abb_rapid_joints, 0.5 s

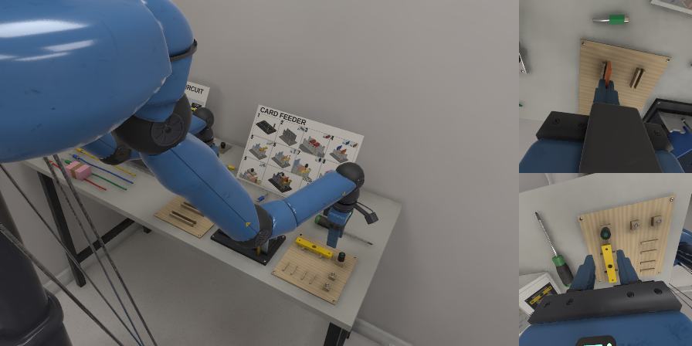R joints 23 25 73 0 -99 -113, 548 -415 92, 0 0 -100, -100 0 0, 40. L joints -11 31 62 0 -93 11, 606 109 80, 0 0 -100, 0 -100 0, 3. Torso joints 802. Base. Camera -264 -582 855, 73 39 -57, 50 -86 5
T_ROB_R: MoveAbsJ [23.1,25.3,73.3,0.1,-98.6,-113.0], vmax, fine, tool0;
T_ROB_R: g_MoveTo 40.4;
T_ROB_L: MoveAbsJ [-11.5,30.9,62.1,0.1,-92.9,11.3], vmax, fine, tool0;
T_ROB_L: g_MoveTo 2.7;
Set_torso [802.1];
Set_base [0.0,0.0,0.0];

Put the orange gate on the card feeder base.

T_ROB_R: MoveAbsJ [23.1,25.3,73.4,0.0,-98.6,-113.0], vmax, fine, tool0;
T_ROB_L: MoveAbsJ [-19.5,32.0,67.1,0.1,-99.2,19.3], vmax, fine, tool0;
T_ROB_L: g_MoveTo 0.0;
Set_base [0.0,-0.2,0.0];
